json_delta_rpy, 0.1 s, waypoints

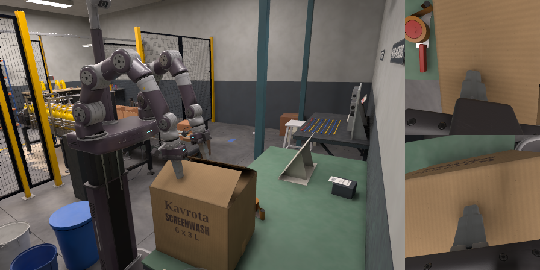R 461 -107 376, 16 4 -99, -99 0 -16, 0. L 467 104 379, 30 -7 -95, -20 -98 0, 0. Base. Camera 989 -822 806, -48 83 -29, 87 49 -3

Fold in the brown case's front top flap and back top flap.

{"right": {"position": {"x": -9.4, "y": -38.2, "z": 61.6}, "rotation": {"roll": -2.7, "pitch": -0.1, "yaw": -0.2}}, "left": {"position": {"x": -9.8, "y": 39.7, "z": 61.7}, "rotation": {"roll": 0.2, "pitch": -0.1, "yaw": 5.3}}}
